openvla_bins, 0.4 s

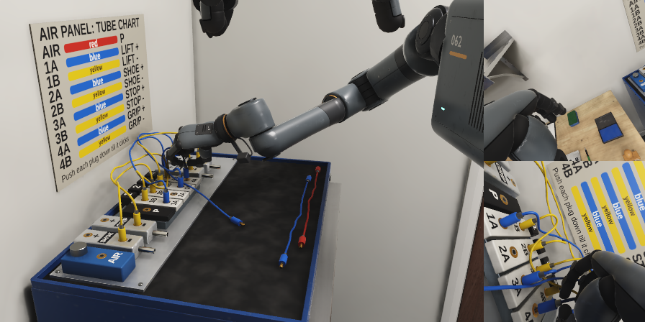R -138 7 1063, -34 60 72, -94 -25 -23, 0, tips 17 34 107, 25 57 109, 6 44 75, -13 41 67. L 42 -102 304, 0 94 35, 100 0 -1, 96, tips 17 13 122, 29 -106 123, 6 -107 125, -18 -107 121. Base. Camera 453, 0 -94 -35

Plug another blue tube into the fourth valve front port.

128 130 128 128 128 128 0 128 130 128 127 122 128 128 128 128 128 128 128 128 128 128 128 128 128 255 128 128 128 128 128 128 128 128 128 128 128 128 128 128 128
